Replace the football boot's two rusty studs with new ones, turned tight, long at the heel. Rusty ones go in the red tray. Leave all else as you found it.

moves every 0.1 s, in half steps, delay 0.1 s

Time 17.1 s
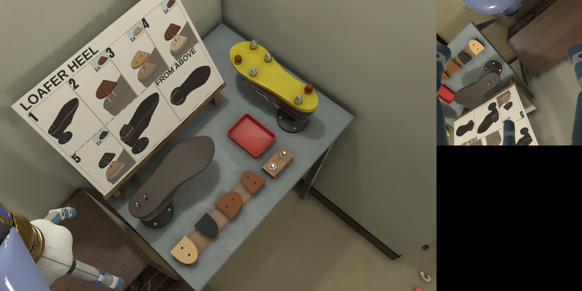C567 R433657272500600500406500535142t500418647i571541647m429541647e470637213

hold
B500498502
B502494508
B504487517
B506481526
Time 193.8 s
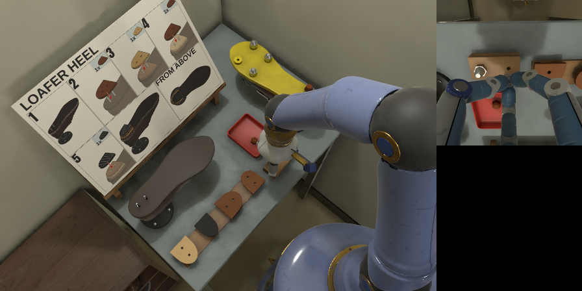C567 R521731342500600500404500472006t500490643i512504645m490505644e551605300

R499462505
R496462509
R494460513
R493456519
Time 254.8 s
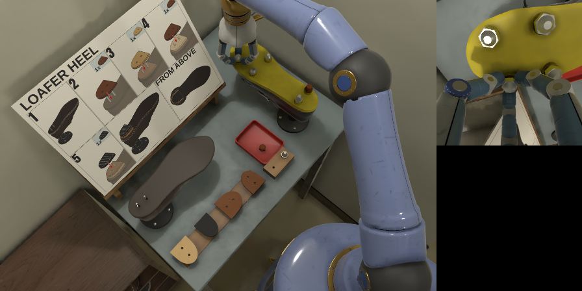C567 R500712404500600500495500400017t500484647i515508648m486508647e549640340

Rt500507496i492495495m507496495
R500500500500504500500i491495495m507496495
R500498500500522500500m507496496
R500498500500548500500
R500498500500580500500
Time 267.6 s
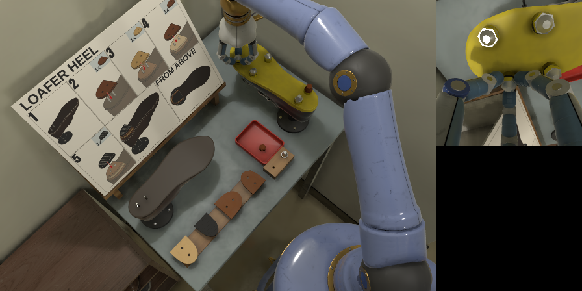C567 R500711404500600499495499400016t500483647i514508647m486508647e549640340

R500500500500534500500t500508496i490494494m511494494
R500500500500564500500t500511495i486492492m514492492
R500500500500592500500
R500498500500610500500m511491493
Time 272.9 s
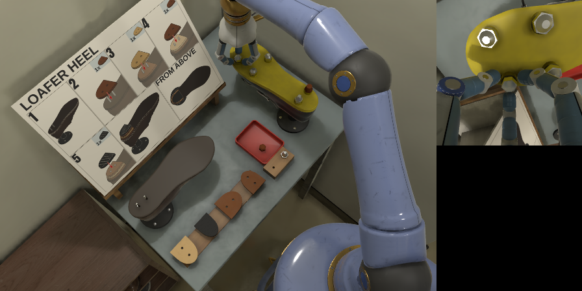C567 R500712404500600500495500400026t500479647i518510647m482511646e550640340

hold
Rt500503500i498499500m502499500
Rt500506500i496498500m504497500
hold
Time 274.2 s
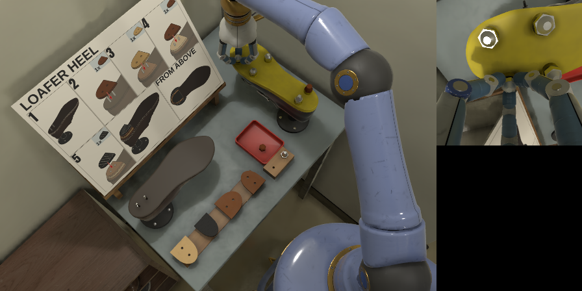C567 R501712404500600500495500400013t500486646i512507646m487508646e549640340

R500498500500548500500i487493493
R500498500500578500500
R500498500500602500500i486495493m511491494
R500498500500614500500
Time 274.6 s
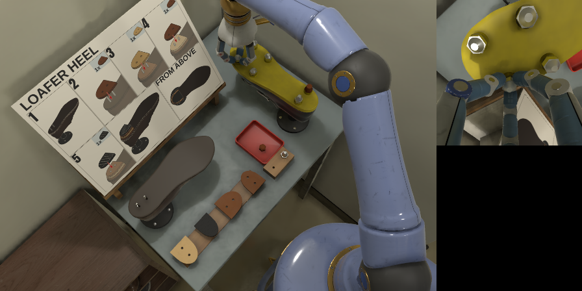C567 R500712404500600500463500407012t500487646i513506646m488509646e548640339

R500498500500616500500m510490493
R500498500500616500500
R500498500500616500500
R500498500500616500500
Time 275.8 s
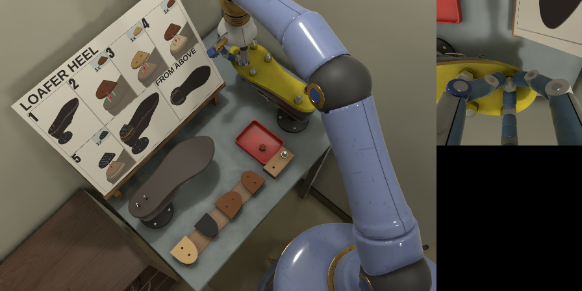C567 R501712404500600500474500597012t500486646i513506646m488508646e539636334

R502498499500568500500i486496493m510489494
R502498499500536500500
hold
hold
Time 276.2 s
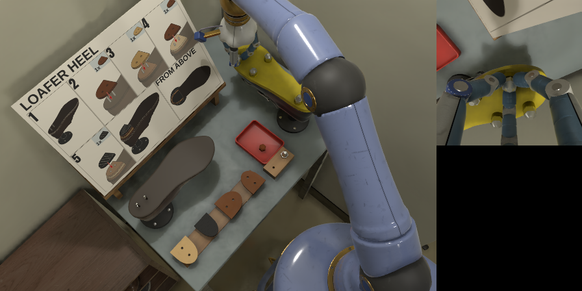C567 R501712404500600499526501597012t500487646i512507646m487507646e536635333

hold
Rt500505498i493497497m505495497
Rt500501500i499500500m501500500
Rt500499500i501500500m499500500
Rt500498500i501501500m498501500
Rt500498499i501501499
Rt500497499i501502499m497501499
Rt500495500i504503500m496502500
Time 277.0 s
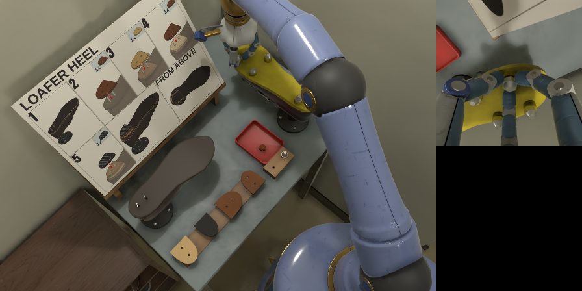C567 R501712404500600499525501597018t500484647i515508646m485509646e537635333

hold
hold
Ri501500500
R500498500500488500500t500499500
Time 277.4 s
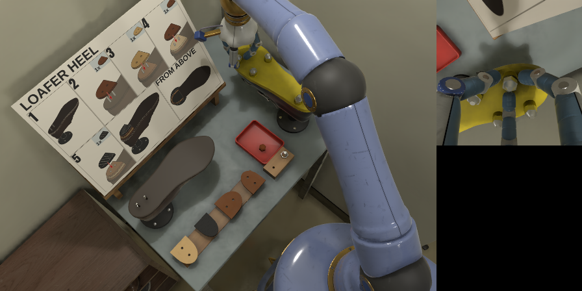C567 R501712404500600499525501597026t500479647i518511647m482510646e537635333

R500498500500466500500
R501500502500436500500
R500500500500408500500
R500500500500392500500
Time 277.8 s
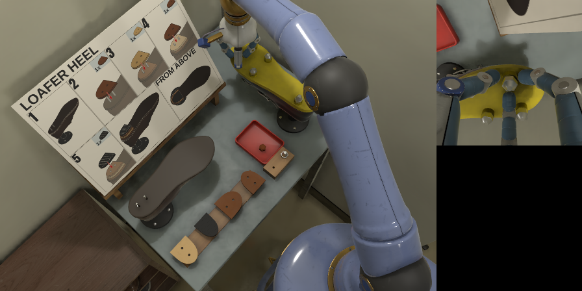C567 R501712404501600499484501599027t500478647i518511647m482510646e538635334

R500500500501384502500
R500500500500384500500
R500500500500384500500
R497500499498384501500
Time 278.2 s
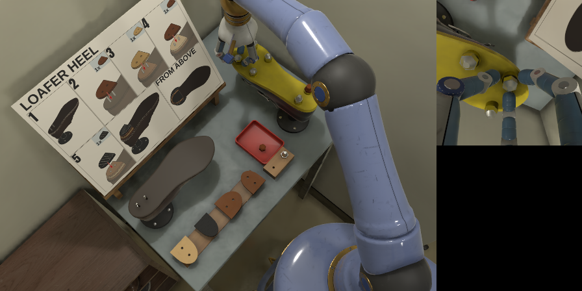C567 R501711405500600500422500563027t500478647i518511646m482510646e541636335

R500500500498384501500
R500500500500384500500
R500498500500386500500e521508511
R499500498500384500500
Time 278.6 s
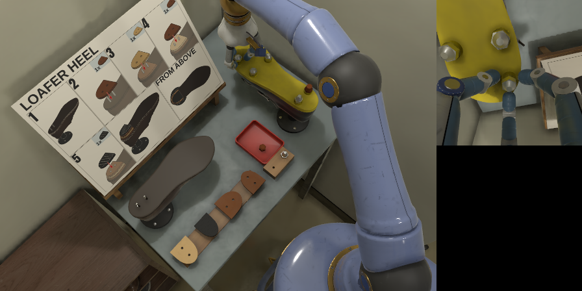C567 R500711405500600500404500473027t500478647i518511646m482510646e545637337

R500500500500384500500
R500500500500384500500
R502498499500386500500
R502500499501396502500
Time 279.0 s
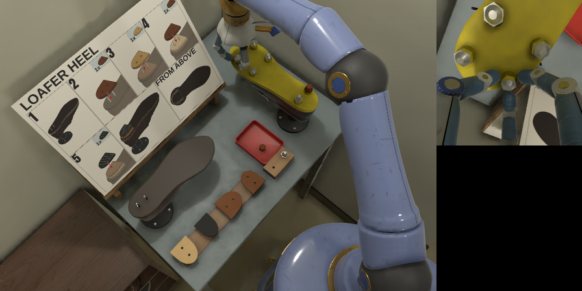C567 R500712404500600500446500416027t500478647i518511646m482510646e547639339

R500500500501418502500
R500500500500448500500
hold
hold
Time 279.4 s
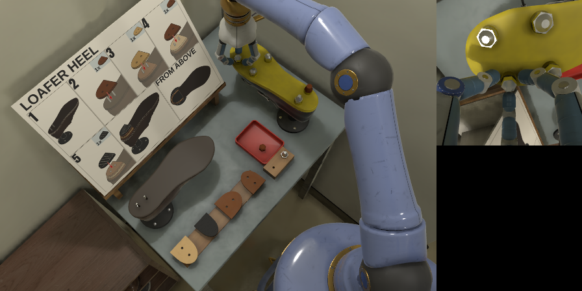C567 R500712404500600500495500400027t500478647i518511646m482510646e549640340

R500498500500500500500
hold
R500500500
Rt500505500i496498500m504498500
hold
Rt500505500i496498500m504498500
Rt500505500i496497500m504498500
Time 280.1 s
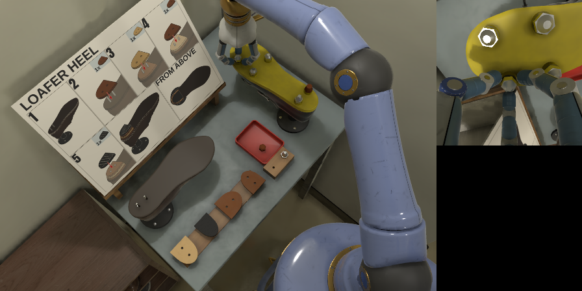C567 R500712404500600500495500400021t500482647i516509647m484509647e549640340

Rt500501500i496497500m504498500
Ri498499500m501500500
R500500500500512500500t500505497i495497497m505497497
R500500500500534500500t500510495i490494494m510494494
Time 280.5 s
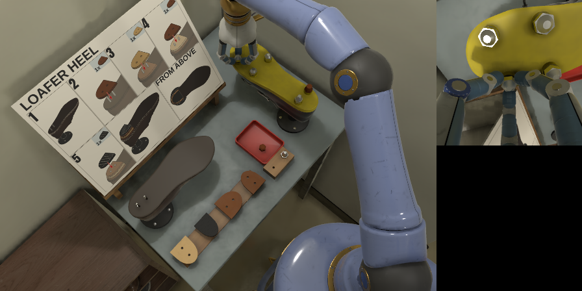C567 R500711404500600500495500400017t500483647i514508647m486508647e549640340

R500500500500564500500t500513494i487492492m514492492
R500500500500592500500t500511495
R502498499500610500500i486494492m511491493
R502498499500616500500i486495493
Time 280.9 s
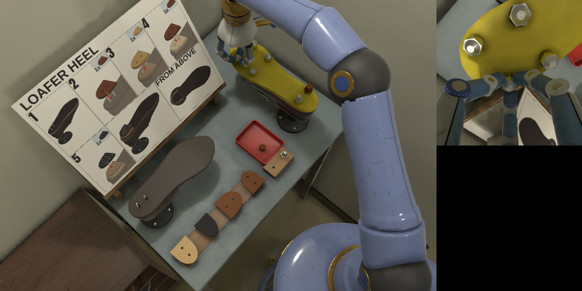C567 R500712404500600500455500411013t500486646i513506646m489508646e548639339

R502498499500616500500e490496495
R502498499500616500500
R502498499499616498500
R501498497499616498500
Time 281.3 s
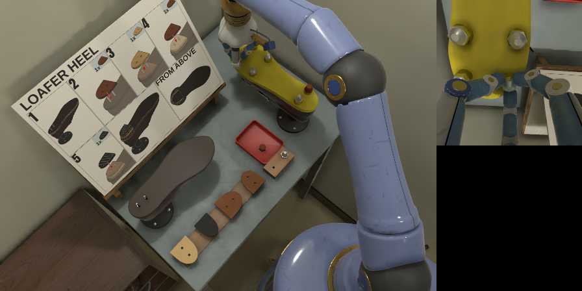C567 R501712405500600500401500484012t500486646i513506646m488508646e544637337

R499498498500616500500
R499498498500616500500i486496493m510490493
R502498499500616500500
R500498500500618500500
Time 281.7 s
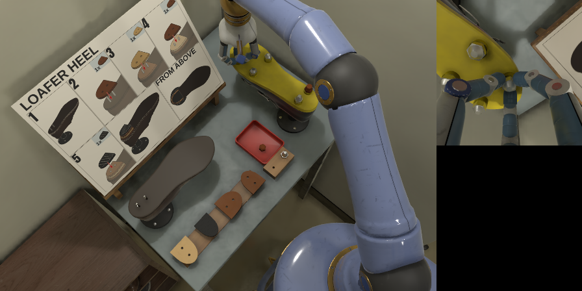C567 R501712405500600500422500563012t500486646i513507646m488508646e541636335

R500498500500616500500
R500498500500616500500
R500498500502602499500
R500498500502582499500
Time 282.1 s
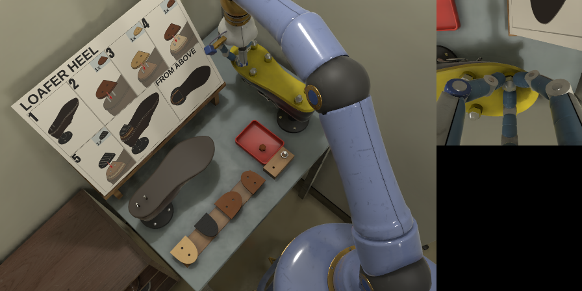C567 R501712404500600499484501599012t500486646i512507646m488508646e538636333

R500498500500552500500
R502498499500524500500
hold
hold
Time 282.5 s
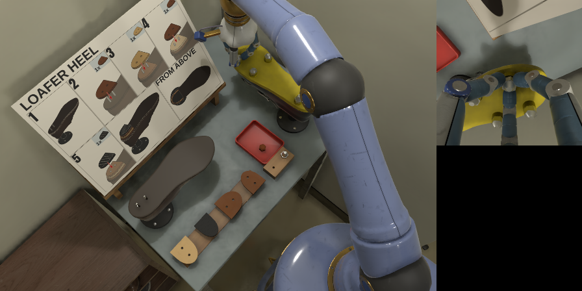C567 R501712404500600500526500597012t500486646i512507646m488508646e536635332

Rt500507497i490496495m508492495
Rt500502499i496499498m503497498
Rt500499500i501500500m499500500
Rt500499500i501501500m499501500
Rt500498500i501501500m498501500
Rt500498500i501501500m498501500
Rt500496500i503502500m497502500
hold
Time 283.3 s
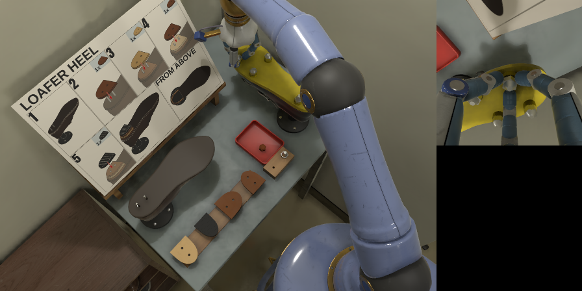C567 R501712404500600500525500597018t500483646i515508646m485509646e536635332

Rm498501500
Rt500498500m498501500
R500500500500496500500i501501500
R500500500500478500500
R500498500500452500500
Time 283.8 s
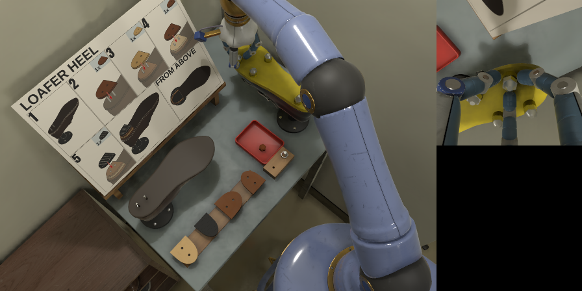C567 R501712404500600500524500597025t500479646i518510646m483511646e536635332

R500498500498420501500
R500498500498398501500m499500500e522506513
R500500500500388500500
R500500500500386500500
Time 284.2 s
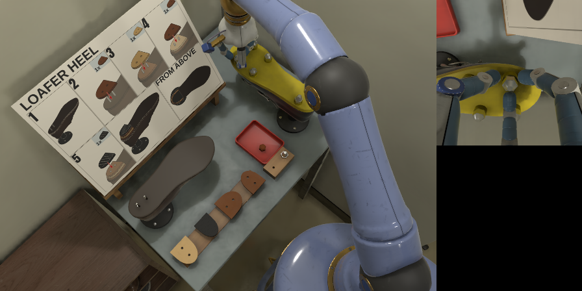C567 R501711404500600500464500593026t500479646i518511646m482511646e540636334

R500500500500382500500
R500500500500384500500
R500500500500386500500
R499502498498382501500
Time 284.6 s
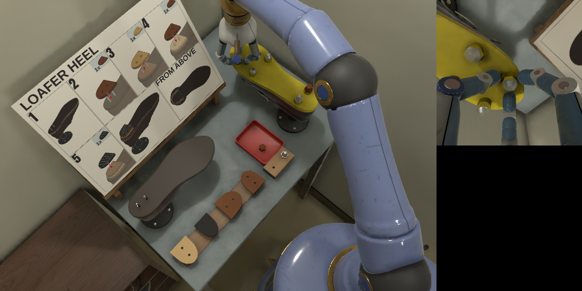C567 R501711405500600500407500536026t500479646i518511646m481511646e543636336

R500502500498382501500
R500500500500384500500
R500498500500386500500
R500500500500384500500
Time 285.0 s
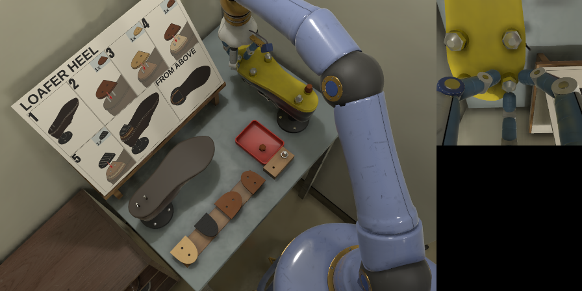C567 R501712405500600499407500463026t500479646i518511646m481511646e545638337

R500500500501384502500
R500498500501388502500e521508511
R500498500500408500500
R500500500500432500500
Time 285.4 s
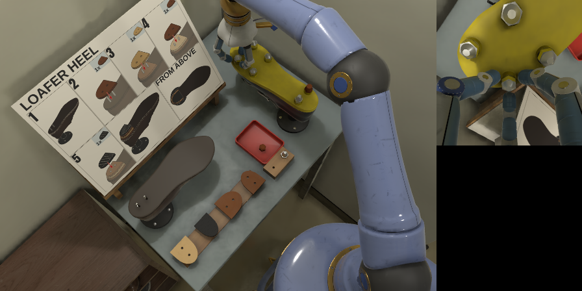C567 R500711404500600500473500404026t500479646i518511646m481511646e549640340

R499500498500464500500
hold
hold
hold
